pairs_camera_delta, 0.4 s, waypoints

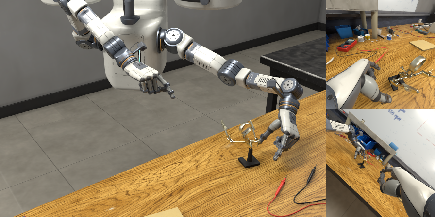R -22 -32 1323, 29 93 22, 69 -4 -72, 0, tips 33 78 94, 28 110 121, 5 41 64, -10 38 59, -22 37 55. L 337 129 1293, -58 79 21, -30 -44 85, 57, tips 15 2 125, 15 -95 126, 6 -44 74, -10 -40 66, -22 -39 59. Camera 761, -2 -89 -46

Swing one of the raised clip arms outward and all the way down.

R: position x=+0 y=+0 z=+0 rotation rx=+0.0 ry=+0.1 rz=-0.2 thumb thumb_x=+0 thumb_y=+1 thumb_z=+0 index index_x=+0 index_y=+1 index_z=+0 middle middle_x=+0 middle_y=+0 middle_z=+0 ring ring_x=+0 ring_y=+0 ring_z=+0 little little_x=+1 little_y=+0 little_z=+0 | L: position x=-8 y=+6 z=+2 rotation rx=-0.1 ry=-0.1 rz=+0.0 grip=-6 thumb thumb_x=+0 thumb_y=-4 thumb_z=+0 index index_x=+0 index_y=+4 index_z=+0 middle middle_x=+0 middle_y=+0 middle_z=+0 ring ring_x=+0 ring_y=+0 ring_z=+0 little little_x=+0 little_y=+0 little_z=+0
